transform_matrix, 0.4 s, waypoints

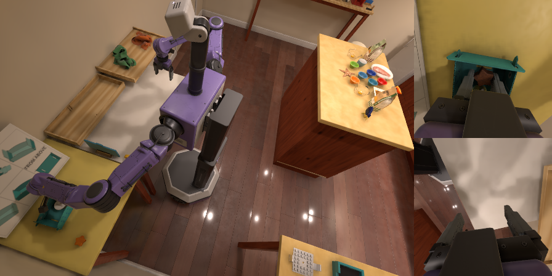R 382 -249 973, 0 0 -100, 100 5 0, 94. L 425 599 819, 0 0 -100, -98 -20 0, 40. Base. Camera -180 543 1865, 11 -49 -86, -89 -43 13
right matrix: -0.048 0.999 0.003 0.382 0.999 0.048 0.001 -0.249 0.001 0.003 -1.000 0.973; gripper: 0.094
left matrix: 0.199 -0.980 -0.001 0.425 -0.980 -0.199 0.002 0.599 -0.002 0.000 -1.000 0.819; gripper: 0.040
base: 0.000 0.000 0.000

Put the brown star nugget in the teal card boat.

right matrix: -0.048 0.999 0.003 0.383 0.999 0.048 0.001 -0.249 0.001 0.003 -1.000 0.973
left matrix: 0.201 -0.980 0.001 0.425 -0.980 -0.201 -0.001 0.599 0.001 0.000 -1.000 0.818; gripper: 0.052
